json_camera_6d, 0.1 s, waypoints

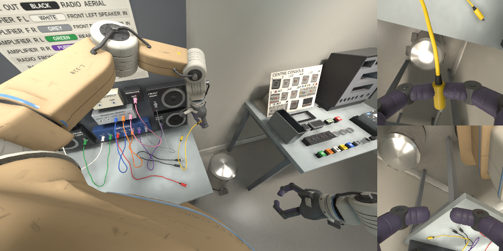R 326 270 481, -33 35 88, -66 58 -48, 20, tips 0 -19 130, 0 18 131. L 54 -9 635, 12 57 81, -53 -66 54, 6, tips 0 10 128, 0 -12 128. Base. Head 26 50. Camera 714, 0 -63 -77
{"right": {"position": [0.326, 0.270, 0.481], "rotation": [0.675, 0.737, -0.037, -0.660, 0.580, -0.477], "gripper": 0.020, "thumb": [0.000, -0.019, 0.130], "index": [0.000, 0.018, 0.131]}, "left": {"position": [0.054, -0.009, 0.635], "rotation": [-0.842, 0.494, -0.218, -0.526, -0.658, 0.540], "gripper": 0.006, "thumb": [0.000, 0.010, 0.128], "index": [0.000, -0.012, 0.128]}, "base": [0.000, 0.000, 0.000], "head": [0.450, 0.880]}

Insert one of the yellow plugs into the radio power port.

{"right": {"position": [0.326, 0.270, 0.480], "rotation": [0.677, 0.735, -0.043, -0.663, 0.583, -0.470], "gripper": 0.020, "thumb": [0.000, -0.019, 0.130], "index": [0.000, 0.018, 0.131]}, "left": {"position": [0.046, -0.114, 0.505], "rotation": [-0.815, 0.510, -0.277, -0.572, -0.631, 0.524], "gripper": 0.000, "thumb": [0.000, -0.002, 0.120], "index": [0.000, 0.008, 0.116]}, "base": [0.000, 0.000, 0.000], "head": [0.437, 0.880]}
